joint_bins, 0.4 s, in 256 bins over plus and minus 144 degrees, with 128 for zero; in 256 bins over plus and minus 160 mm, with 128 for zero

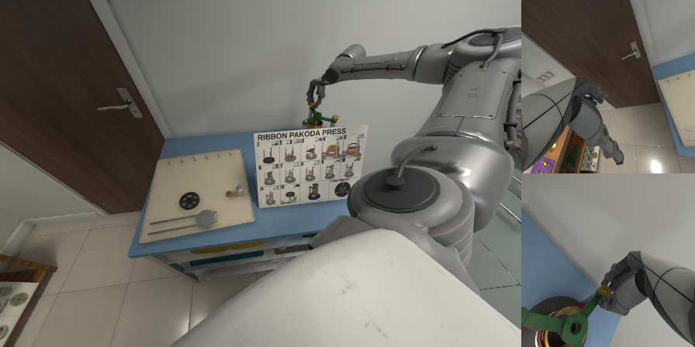R joints 59 98 -77 89 89 -36 23, 603 -690 223, -1 0 -100, 98 -20 -1, 19, tips 16 33 134, 26 70 136, 7 68 135, -11 44 67. L joints 62 69 -19 124 75 -106 57, 582 313 465, 0 0 -100, -100 0 0, 104, tips 9 10 133, 25 -112 135, 7 -113 135, -11 -113 131. Torso joints 747. Base. Head -35 50. Camera 117 -45 641, 52 -37 -77, -57 -82 0

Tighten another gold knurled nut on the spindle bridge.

128 125 128 132 106 107 176 11 128 129 128 128 128 128 128 128 128 128 129 126 128 128 128 128 128 128 128 255 128 128 128 128 128 128 128 128 128 128 128 128 128 128 128 128 128 128
